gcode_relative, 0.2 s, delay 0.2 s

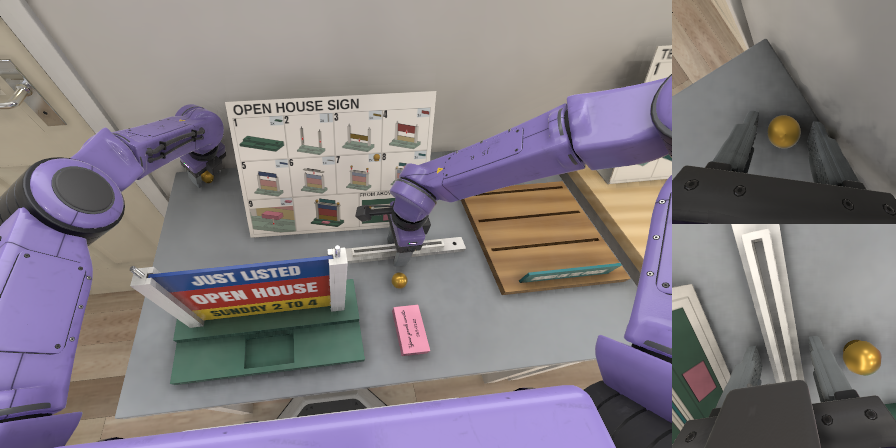R 446 -182 775, 0 0 -100, -100 -1 0, 54. L 718 279 784, 27 28 -92, 74 -68 0, 54. Base. Head -6 56. Camera 121 -7 1384, 56 -6 -83, -10 -99 0

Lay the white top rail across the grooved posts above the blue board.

T1 G91 G1 X0.0 Y0.0 Z0.0 A0.0 B0.0 C0.0 S2.9
T2 G91 G1 X-0.9 Y0.8 Z0.0 A0.0 B0.0 C0.0 S0.0
